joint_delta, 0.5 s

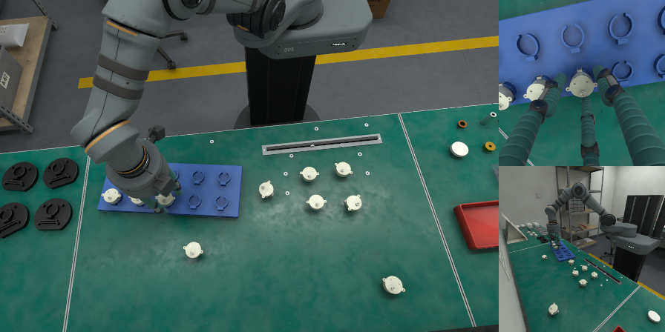R joints 45 -6 41 89 -16 58 -77, 499 -367 846, 0 0 -100, -39 92 0, 48. Torso joints 695. Base. Camera 754 -163 1528, -42 0 -91, 10 99 -4

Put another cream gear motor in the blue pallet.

R477492451490478571511500
